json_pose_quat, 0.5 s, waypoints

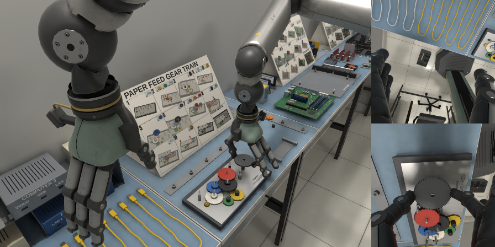R 414 -96 869, -2 1 -100, -98 19 2, 52, tips 0 -37 145, 23 91 138, 0 33 146, -23 82 143. L 474 341 1120, 0 0 -100, 0 -100 0, 126, tips 0 76 145, 23 -74 147, 0 -74 147, -23 -74 147. Base. Camera 233 533 1426, 44 -71 -55, -87 -49 -5
{"right": {"position": [0.414, -0.096, 0.869], "rotation": [0.006, 0.636, -0.772, -0.009], "gripper": 0.052, "thumb": [0.000, -0.037, 0.145], "index": [0.023, 0.091, 0.138], "middle": [0.000, 0.033, 0.146], "ring": [-0.023, 0.082, 0.143]}, "left": {"position": [0.474, 0.341, 1.120], "rotation": [0.001, 1.000, 0.000, -0.001], "gripper": 0.126, "thumb": [0.000, 0.076, 0.145], "index": [0.023, -0.074, 0.147], "middle": [0.000, -0.074, 0.147], "ring": [-0.023, -0.074, 0.147]}, "base": [0.000, 0.000, 0.000]}

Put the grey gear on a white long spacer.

{"right": {"position": [0.414, -0.096, 0.865], "rotation": [0.005, 0.639, -0.769, -0.009], "gripper": 0.038, "thumb": [0.000, -0.031, 0.144], "index": [0.023, 0.091, 0.139], "middle": [0.000, 0.024, 0.145]}, "left": {"rotation": [0.000, 1.000, 0.000, -0.001]}, "base": [0.000, 0.000, 0.001]}
